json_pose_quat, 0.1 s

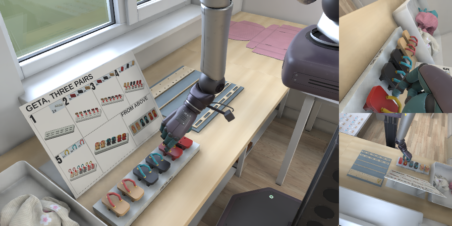R 393 280 70, 36 0 -93, 6 100 2, 18, tips 15 23 124, 15 69 125, 7 44 67, -10 41 60, -21 40 54. Base. Camera 58 839 703, 41 -67 -61, -85 -52 0
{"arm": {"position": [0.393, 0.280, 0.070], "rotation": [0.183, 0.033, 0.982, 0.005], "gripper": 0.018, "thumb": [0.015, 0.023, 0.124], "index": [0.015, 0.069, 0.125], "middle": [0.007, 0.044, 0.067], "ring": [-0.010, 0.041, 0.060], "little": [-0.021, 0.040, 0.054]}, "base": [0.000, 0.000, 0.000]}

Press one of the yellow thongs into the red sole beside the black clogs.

{"arm": {"position": [0.392, 0.281, 0.068], "rotation": [0.196, 0.029, 0.980, 0.010], "gripper": 0.004, "thumb": [0.015, 0.025, 0.124], "index": [0.015, 0.067, 0.125], "middle": [0.007, 0.045, 0.067], "little": [-0.021, 0.041, 0.054]}}
